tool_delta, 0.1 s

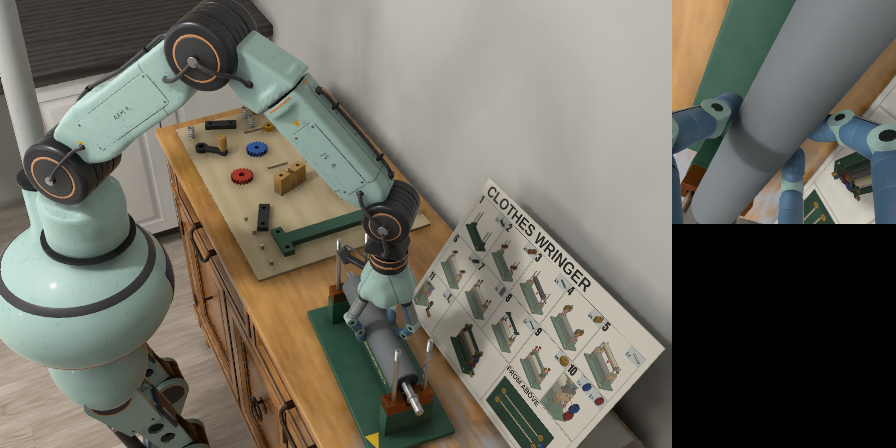R 88 953 798, 1 100 -4, 94 1 34, 41, tips 0 -40 147, 14 17 142, -15 17 143. Base. Camera 1061, 0 67 74, 100 -1 0

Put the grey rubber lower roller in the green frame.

R501499498500500500485t500525492i490484492m511485492 B500500500
